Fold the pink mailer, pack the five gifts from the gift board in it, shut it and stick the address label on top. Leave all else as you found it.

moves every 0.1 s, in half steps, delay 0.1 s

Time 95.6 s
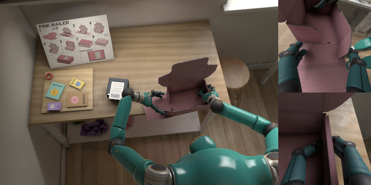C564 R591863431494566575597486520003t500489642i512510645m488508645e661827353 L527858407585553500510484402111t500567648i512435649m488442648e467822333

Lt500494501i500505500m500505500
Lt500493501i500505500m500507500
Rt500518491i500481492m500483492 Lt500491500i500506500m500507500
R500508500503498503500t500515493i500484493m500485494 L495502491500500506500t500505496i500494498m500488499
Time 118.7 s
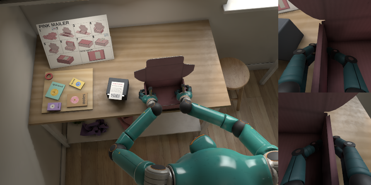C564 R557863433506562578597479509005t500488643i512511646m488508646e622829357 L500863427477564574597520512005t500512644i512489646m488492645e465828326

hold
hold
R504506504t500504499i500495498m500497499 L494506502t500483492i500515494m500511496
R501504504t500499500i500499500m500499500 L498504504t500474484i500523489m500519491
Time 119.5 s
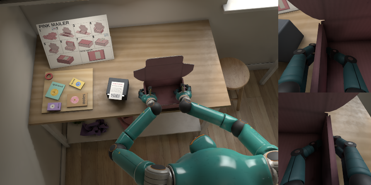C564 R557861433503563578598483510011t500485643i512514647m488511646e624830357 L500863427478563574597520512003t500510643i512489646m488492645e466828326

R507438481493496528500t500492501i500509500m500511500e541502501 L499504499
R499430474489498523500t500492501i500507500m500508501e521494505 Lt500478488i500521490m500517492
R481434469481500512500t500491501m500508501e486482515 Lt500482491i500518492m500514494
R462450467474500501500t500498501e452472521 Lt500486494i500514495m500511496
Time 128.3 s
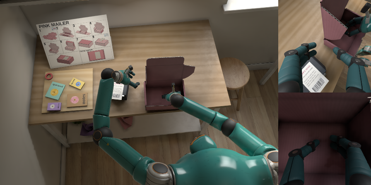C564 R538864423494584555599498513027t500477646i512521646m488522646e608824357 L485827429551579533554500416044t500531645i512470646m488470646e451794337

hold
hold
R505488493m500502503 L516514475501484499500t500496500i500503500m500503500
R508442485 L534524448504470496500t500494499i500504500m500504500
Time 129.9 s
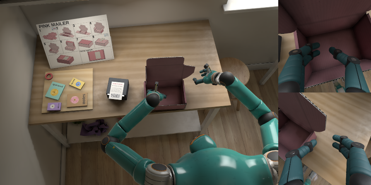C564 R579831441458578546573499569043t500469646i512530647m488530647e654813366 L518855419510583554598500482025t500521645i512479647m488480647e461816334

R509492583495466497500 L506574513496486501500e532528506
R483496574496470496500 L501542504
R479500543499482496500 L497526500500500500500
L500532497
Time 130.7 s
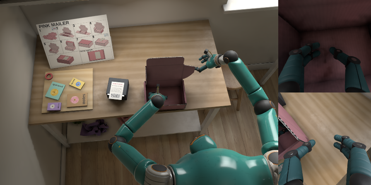C564 R579830455451580534557500582049t500466646i512533647m488532647e645802374 L519864422505584555599502488024t500521645i512480647m488482644e465820334

Lm500495505
hold
R500498506 Lm500494506
Lm500494506
R497498505 Lm500494506
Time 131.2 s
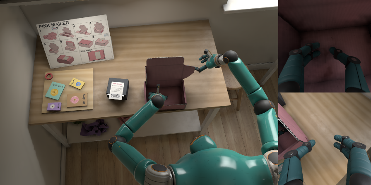C564 R579830455451581534557500582049t500466646i512533647m488532647e644802374 L519864421505584555599502488024t500521645i512480647m488481645e466820334

Lm500493506
hold
Lm500492506
R498498494
R490498480 Lm500491506
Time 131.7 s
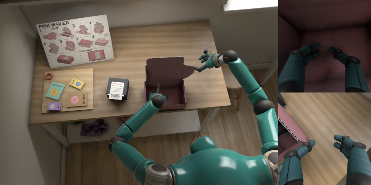C564 R578830455451580534557500582049t500466646i512533647m488532647e645802374 L519864421505584555599502488024t500521645i512480647m488481646e465820334

R485496465500498500500
R481494458499492501500 Lm500490505
R468492461500484503500
R452486467500476503500t500495500
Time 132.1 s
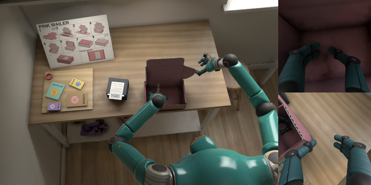C564 R576829447450580532554500584046t500470645i512533647m488532647e648806372 L519864421505584555599502488024t500521645i512480647m488480647e466820335

R448486477501474504500 Lm500491505
R457492488502474509500t500495501 Lm500490505
R465496494502474511500t500496501
R469496495504474510500t500496501
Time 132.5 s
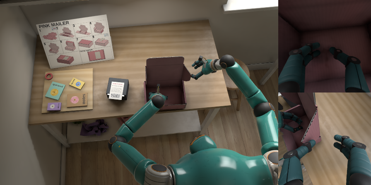C564 R566826441440577522534500594049t500466645i512533647m488532647e644805373 L519864421505584555599502488024t500521645i512480647m488481647e465820335

R468498497502476509500 Lm500489504
R467498499502478509500
R467500502501478507500t500502500i500498500m500497499 Lm500489504
R466500504499476508500t500511498i500492499m500491498
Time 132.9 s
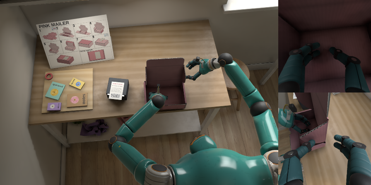C564 R560825440433573513519499598050t500465646i512533647m488532647e638804374 L519864421505584555599502488024t500521645i512480647m488480646e466820335

R460500506501478507500t500520495i500486497m500485496 Lm500489505
R453500510500482503500t500529489i500477493m500477493
R450508510500486503500t500526489i500478493m500479493
R450518504499492511500t500514495i500485496m500487497
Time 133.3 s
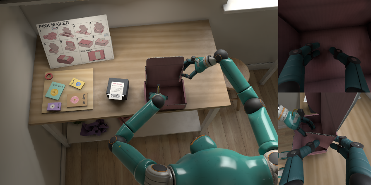C564 R552825441429570502503500600013t500487640i512518643m488517642e628798377 L519864421505583555599502488026t500521645i512480647m488478647e466820335

R459520499499498514500t500502501i500494500m500492500
R473516497t500500502i500500502 Lm500497502
Rt500501501 Lm500502501
Rt500505500i500498501m500489499 Lm500506501
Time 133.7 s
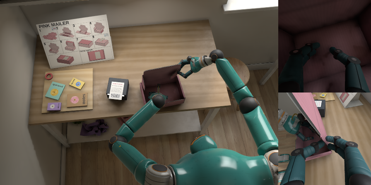C564 R548826441424565501501499600004t500491639i512511643m488514642e626800376 L519863422504583555599503488031t500521645i512480647m488468649e466820335

Rt500504500i500496499m500493499 Lm500509501
Rt500501500i500499500m500497500 L499536493m500510500
Rt500499499i500502499m500501499 Lm500512500
Rt500497500i500503500m500502500 Lm500514499
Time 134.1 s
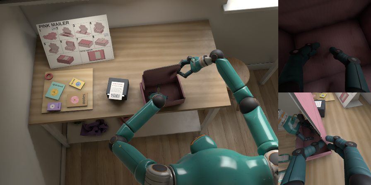C564 R547826442424565502501499600004t500492640i512511643m488515642e626800376 L519864422503583555599504488030t500522645i512480647m488469648e466820335

Rt500496500i500504500m500503501 Lm500516499
Rt500495501i500505500m500503501 Lm500517498
Rt500488504i500510502m500506502 Lm500518498
Rt500484506i500512503m500507503 Lm500518498
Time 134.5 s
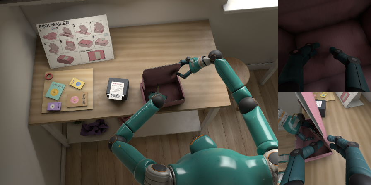C564 R546827441424565501501500600017t500486641i512517643m488522644e625800376 L518864422503583555599504488028t500522645i512480647m488473648e465820335

Rt500483505i500513503m500508503 Lm500518497
Rt500486504i500505502m500506503 Lm500519497
R506504500499502499500t500485502i500505501m500508501 Lm500520496
R540494500499508493500t500485500i500505500m500510500 Lm500519497
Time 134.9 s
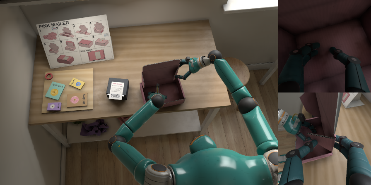C564 R546827441424565501501500600047t500466646i512528647m488532648e626801376 L518864422503583555599504488025t500522645i512480647m488480646e465820335

R571486499499516487500i500505500m500506500
R569492500499520487500t500496499m500499499
R549502502498522489500t500507499i500496499m500492499e551510492 Lm500506500
R538506504498524491500t500522496i500487497m500483497 Lm500501502
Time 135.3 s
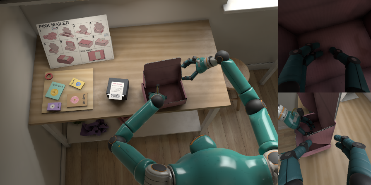C564 R558825440430571510513499599060t500457646i512532647m488536647e639804374 L518864422505584555599502488019t500522645i512480647m488492643e465820334

R538506501496524493500t500502500i500498500m500497500 Lm500496504
R535508491496522493500t500500501i500501500m500500501 Lm500491505
R531510478496524490500t500499502i500505502m500504501 Lm500488506
R529510472496524490500t500504500i500503501m500501500 Lm500485507
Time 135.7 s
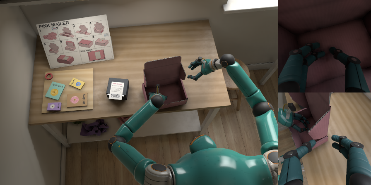C564 R567826439438576520531500595047t500465645i512528646m488530647e647807371 L519865422506584554599501488018t500522645i512480647m488494642e465820334

R526508475495522491500 Lm500483507
R515508487496514496500 Lm500481508
Lm500479508
R500506503499500499500 Lm500477508
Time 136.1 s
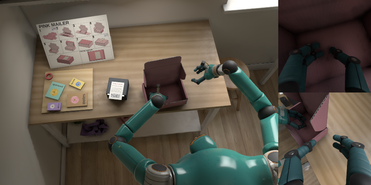C564 R571827434445579527544500590044t500469645i512530647m488530647e652809369 L520864421506584554599500488019t500522645i512480647m488491643e466820334

Lm500475508
R495504507500498500500t500497500i500503500m500503500 Lm500473508
R481502527500486503500 L493532495m500471508
R467502550501474504500i500503500 L492534497m500470508
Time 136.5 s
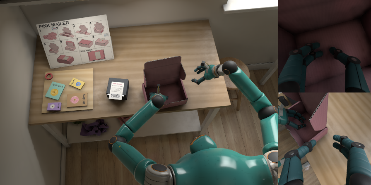C564 R571827435444579526542500591046t500468645i512531647m488531647e649807371 L520864421507584554599500488020t500522645i512480647m488488643e466820334

R459500563502468506500 L490536498m500469508
R460502560501466507500 Lm500467508
R458500532502468509500 Lm500465508
R457500503502470509500t500504500i500496500m500497500 Lm500464507
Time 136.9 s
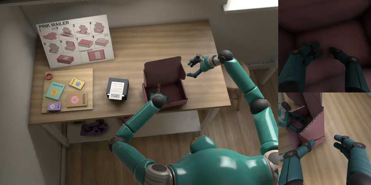C564 R562826446436576511518500598049t500466645i512533647m488533647e634798377 L520864421507584555599500488021t500522645i512480647m488487643e466820334

R458502495501476510500t500506499i500495499m500495499 Lm500463507
R455500497501482510500t500515497i500488498m500488498 L487536498m500462507
R452500500501490507500t500524492i500481495m500481495
R450500501t500530487i500475492m500475492 Lm500463506
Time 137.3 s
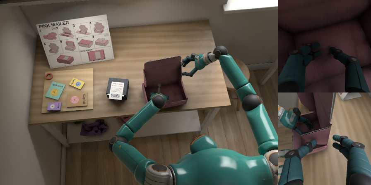C564 R553825445429570501501500600032t500476644i512525646m488525645e625794378 L521864421507584554599500488022t500522645i512480647m488485644e466820335

R446510500499500508500t500519492i500482494m500484495 Lm500462506
R444516497501500513500t500508499i500489498m500490499
R459514496498500510500t500500503i500495500m500493500
R475512496t500508498i500490497m500486497 Lm500475505
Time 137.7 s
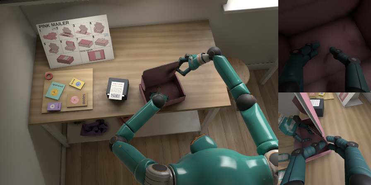C564 R544826445425566502501499600001t500495638i512511642m488515643e619794377 L520864421506583555599501488029t500522645i512480647m488471646e466820335

Rt500511494i500487494m500483493 Lm500481504
Rt500512493m500482493 Lm500485504
Lm500489504
Rt500515492i500485494m500479492 Lm500491505
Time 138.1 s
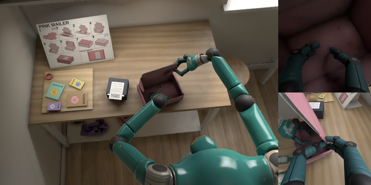C564 R543826445424565502501499600000t500495638i512508642m488514643e619794377 L520864421504583555599503488031t500522645i512480647m488467647e466820335

Lm500493505
Rt500515492 Lm500495505
R489510497497498500500i500485493m500479492 Lm500496504
R492508499 L493540498m500498504
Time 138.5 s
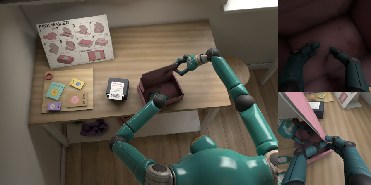C564 R543826445424565502501499600000t500496639i512508643m488514644e619794377 L520864421503583555599503488029t500522645i512480647m488470648e466820335

R497502505 L493536498m500499504
R498502507t500507496i500493497m500490496 L495534497m500500504
Rt500500499i500501500m500501500 Lm500501503
Rt500499500i500502500m500503500 Lm500501502
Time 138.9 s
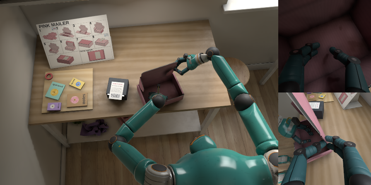C564 R543826445424565501501499600000t500496639i512509644m488513645e618793378 L519863421504584555599503489028t500522645i512480647m488474649e465820335

Rt500497500i500502499m500504499 L500536497m500501502
Rt500496501i500501499m500504500 Lm500502501
Rt500486503i500509500m500510501 Lm500503501
Rt500471505i500521501m500522502 Lm500504501
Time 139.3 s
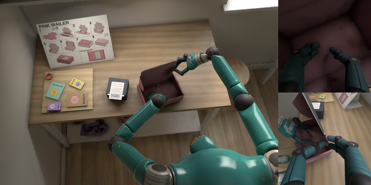C564 R543826445424565501500500600010t500490640i512516644m488519644e618793378 L519863421504584555599503489027t500522645i512480647m488475648e465820335

Rt500465504i500526501m500526501 Lm500505500
Rt500468502i500523500m500514501 Lm500505500
Rt500477500i500511500m500502500 Lm500506500
Rt500489501i500499501 Lm500507500
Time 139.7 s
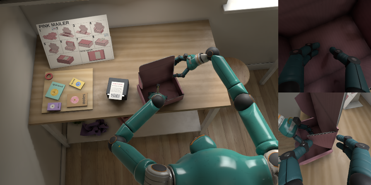C564 R543826445424565500500500600071t500452644i512542645m488539646e618793378 L518864421504584555599503489027t500522645i512480647m488476647e465820335

Rt500506501i500494501
Rt500513501 Lm500508500
Rt500513500 Lm500508500
Rt500507500 Lm500509500
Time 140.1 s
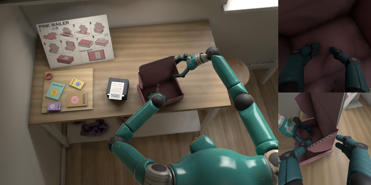C564 R543826445424565500500500600060t500460645i512537646m488537646e618793378 L518864422504584555599503489026t500522645i512480647m488476647e465820335

hold
Lm500510500
Lm500511500
R509504508
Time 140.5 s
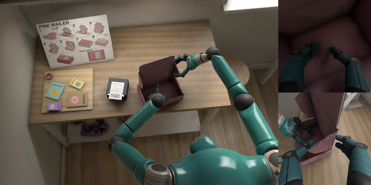C564 R543826445424565500500500600057t500463645i512536646m488537646e618793377 L518864422504584555599503489026t500522645i512480647m488477647e465820335

R525504513 Lm500512500
R539502516 Lm500512499
R549502516t500499500i500501500m500501500
R562502512t500498500i500502500 Lm500512499
